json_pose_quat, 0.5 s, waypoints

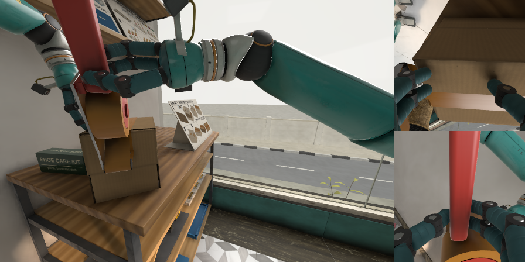R 428 73 319, 2 99 -12, 80 5 60, 15, tips 0 -17 145, 12 16 146, -12 15 146. L 620 173 218, -2 -35 -94, 100 7 -5, 69, tips 0 44 145, 12 -43 147, -12 -42 147. Base. Head -12 14. Camera 199 -20 283, 95 -20 -24, -21 -98 0
{"right": {"position": [0.428, 0.073, 0.319], "rotation": [0.290, -0.342, -0.665, -0.597], "gripper": 0.015, "thumb": [0.000, -0.017, 0.145], "index": [0.012, 0.016, 0.146], "middle": [-0.012, 0.015, 0.146]}, "left": {"position": [0.620, 0.173, 0.218], "rotation": [0.113, 0.669, 0.722, -0.140], "gripper": 0.069, "thumb": [0.000, 0.044, 0.145], "index": [0.012, -0.043, 0.147], "middle": [-0.012, -0.042, 0.147]}, "base": [0.000, 0.000, 0.000], "head": [-0.209, 0.246]}

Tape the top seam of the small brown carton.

{"right": {"position": [0.403, 0.034, 0.356], "rotation": [0.318, -0.367, -0.656, -0.578], "gripper": 0.001, "thumb": [0.000, 0.008, 0.132], "index": [0.012, -0.007, 0.135], "middle": [-0.012, -0.004, 0.138]}, "left": {"position": [0.619, 0.173, 0.208], "rotation": [0.114, 0.670, 0.721, -0.139], "gripper": 0.077, "thumb": [0.000, 0.047, 0.145], "index": [0.012, -0.053, 0.147], "middle": [-0.012, -0.043, 0.147]}}
